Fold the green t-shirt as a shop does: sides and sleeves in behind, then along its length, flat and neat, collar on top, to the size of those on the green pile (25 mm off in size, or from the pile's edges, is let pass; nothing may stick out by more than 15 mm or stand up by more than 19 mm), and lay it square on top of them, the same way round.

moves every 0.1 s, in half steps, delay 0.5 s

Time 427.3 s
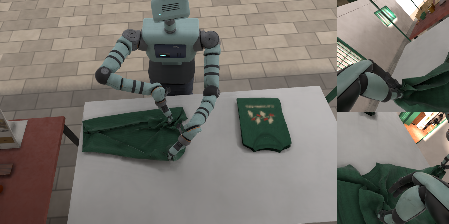C560 R487800414496599509549510413040t513513604i518565605m503566605e408729439 L493786345477594475563534570000t512470606i518459605m506457607e551768435

hold
hold
hold
hold
hold
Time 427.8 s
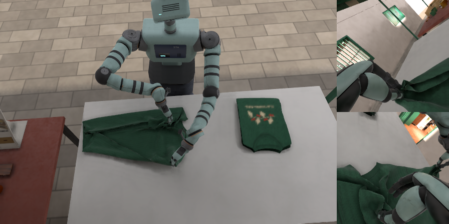C560 R487800414496599509549510413040t513513604i518565605m503566605e408729439 L496790339475592469557540571000t512470606i518459605m506457607e551769435

hold
L500496504
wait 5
L504498498498500502500
L508500490496498502500
L510500488496496502500
L510502490496498502500
L510502490496498502500
L510500490496498504500
L508500490496498504500
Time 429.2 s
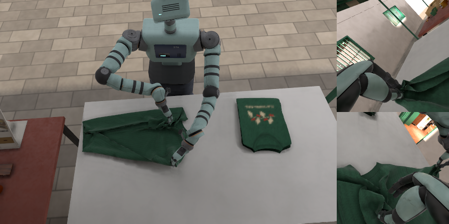C560 R487800414496599509549510413040t513513604i518565605m503566605e408729439 L496790338474591468557541571000t512470606i518459605m506457607e551768435

L508500490496496502500
L510500490494496502500
L510500488494498502500
L510500488496498502500
L508500492496498502500
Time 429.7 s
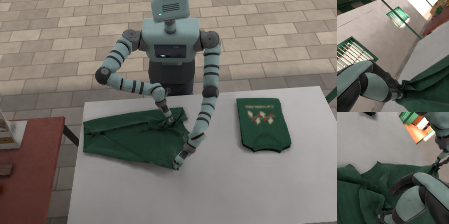C560 R487800414496599509549510413040t513513604i518565605m503566605e408729439 L499791334472589465554545571000t512470606i518459605m506457607e550766434

L504498500
hold
L502494506
hold
hold
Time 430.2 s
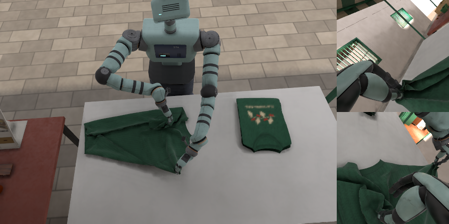C560 R487800414496599509549510413040t513513604i518565605m503566605e408729439 L501793329471587461552549570000t512469606i518459605m506457607e546762432

hold
hold
hold
hold
R502504496502506502500t500501500i500499500m500499500
